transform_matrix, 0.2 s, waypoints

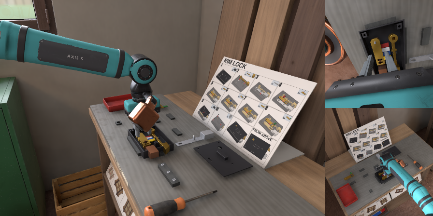R 688 -28 69, 0 0 -100, 100 3 0, 33. Camera 464 -708 478, 37 84 -41, 92 -40 0
matrix: -0.034 0.999 -0.003 0.688 0.999 0.034 -0.001 -0.028 -0.001 -0.003 -1.000 0.069; gripper: 0.033

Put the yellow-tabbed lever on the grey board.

matrix: -0.034 0.999 -0.002 0.688 0.999 0.034 -0.001 -0.028 -0.001 -0.002 -1.000 0.067
